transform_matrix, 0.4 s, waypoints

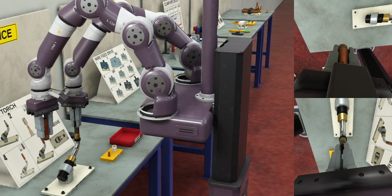R 456 34 1015, 0 -1 -100, 99 14 0, 8. L 424 292 1082, 0 0 -100, -30 -95 0, 25. Base. Camera -404 1474 1668, 34 -88 -32, -93 -36 -1
right matrix: -0.143 0.990 -0.001 0.456 0.990 0.143 -0.005 0.034 -0.005 -0.002 -1.000 1.015; gripper: 0.008
left matrix: 0.953 -0.302 0.002 0.424 -0.302 -0.953 -0.001 0.292 0.002 0.000 -1.000 1.082; gripper: 0.025
base: 0.000 0.000 0.000

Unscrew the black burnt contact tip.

right matrix: -0.756 0.654 -0.001 0.456 0.654 0.756 -0.003 0.035 -0.001 -0.003 -1.000 1.017; gripper: 0.000
left matrix: 0.953 -0.302 0.002 0.424 -0.302 -0.953 0.001 0.292 0.002 -0.002 -1.000 1.083; gripper: 0.000
